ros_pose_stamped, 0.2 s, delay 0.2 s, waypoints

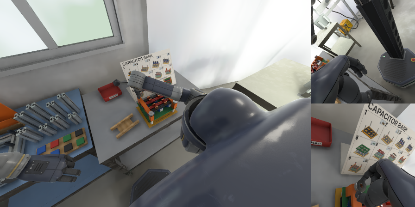R 508 -294 145, 3 4 -100, 75 -66 0, 14, tips 14 26 124, 15 65 125, 7 45 63, -10 43 56, -22 42 51. L 339 168 162, 0 0 -100, 68 74 0, 40, tips 15 -19 124, 24 -74 125, 6 -74 126, -10 -40 66, -21 -39 60. Base. Head -43 51. Camera 89 -52 636, 46 -43 -78, -68 -73 0
right_pose: {position: {x: 0.5077, y: -0.2937, z: 0.1450}, orientation: {x: -0.912, y: -0.410, z: -0.021, w: 0.010}}
right_gripper: {position: 0.0137}
right_thumb: {thumb_x: 0.0140, thumb_y: 0.0262, thumb_z: 0.1238}
right_index: {index_x: 0.0152, index_y: 0.0649, index_z: 0.1251}
right_middle: {middle_x: 0.0066, middle_y: 0.0449, middle_z: 0.0626}
right_ring: {ring_x: -0.0099, ring_y: 0.0428, ring_z: 0.0557}
right_little: {little_x: -0.0218, little_y: 0.0420, little_z: 0.0505}
left_pose: {position: {x: 0.3390, y: 0.1677, z: 0.1624}, orientation: {x: 0.363, y: 0.932, z: 0.002, w: 0.002}}
left_gripper: {position: 0.0400}
left_thumb: {thumb_x: 0.0146, thumb_y: -0.0191, thumb_z: 0.1240}
left_index: {index_x: 0.0242, index_y: -0.0740, index_z: 0.1255}
left_middle: {middle_x: 0.0065, middle_y: -0.0743, middle_z: 0.1255}
left_ring: {ring_x: -0.0098, ring_y: -0.0399, ring_z: 0.0658}
left_little: {little_x: -0.0213, little_y: -0.0388, little_z: 0.0596}
base: {forward: 0.0000, left: 0.0000, turn_left: 0.000}
head: {pan: -0.749, tilt: 0.888}

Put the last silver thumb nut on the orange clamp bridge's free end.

right_pose: {position: {x: 0.5069, y: -0.2944, z: 0.1359}, orientation: {x: -0.912, y: -0.410, z: -0.016, w: 0.012}}
right_gripper: {position: 0.0003}
right_thumb: {thumb_x: 0.0159, thumb_y: 0.0393, thumb_z: 0.1205}
right_index: {index_x: 0.0169, index_y: 0.0523, index_z: 0.1213}
right_middle: {middle_x: 0.0066, middle_y: 0.0450, middle_z: 0.0626}
right_ring: {ring_x: -0.0103, ring_y: 0.0423, ring_z: 0.0562}
right_little: {little_x: -0.0212, little_y: 0.0411, little_z: 0.0512}
left_pose: {position: {x: 0.3393, y: 0.1672, z: 0.1628}, orientation: {x: 0.363, y: 0.932, z: 0.001, w: -0.001}}
left_gripper: {position: 0.0399}
left_thumb: {thumb_x: 0.0145, thumb_y: -0.0184, thumb_z: 0.1238}
left_index: {index_x: 0.0248, index_y: -0.0738, index_z: 0.1254}
left_middle: {middle_x: 0.0060, middle_y: -0.0738, middle_z: 0.1254}
left_ring: {ring_x: -0.0098, ring_y: -0.0398, ring_z: 0.0658}
left_little: {little_x: -0.0207, little_y: -0.0389, little_z: 0.0581}
base: {forward: -0.0008, left: 0.0007, turn_left: -0.001}
